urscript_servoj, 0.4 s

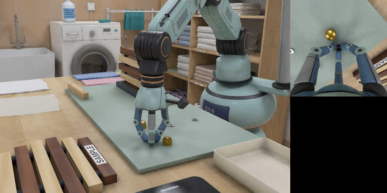R joints -20 48 67 -3 58 29, 582 212 31, 0 0 -100, 99 -13 0, 15, tips 0 -15 148, 14 8 148, -14 8 148. Torso joints 280. Base. Camera 1039 795 363, -58 -77 -28, -80 60 1
servoj([-0.3427, 0.8296, 1.1690, -0.0534, 1.0144, 0.4987])
rq_move(228)
set_thumb([0.000, -0.015, 0.148])
set_index([0.014, 0.008, 0.148])
set_middle([-0.014, 0.008, 0.148])
set_torso([0.280])
set_base([0.000, 0.000, 0.0000])

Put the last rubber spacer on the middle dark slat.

servoj([-0.3250, 0.7257, 1.2210, -0.0493, 1.0665, 0.4766])
rq_move(254)
set_thumb([0.000, -0.007, 0.144])
set_index([0.005, 0.003, 0.142])
set_middle([-0.004, 0.003, 0.142])
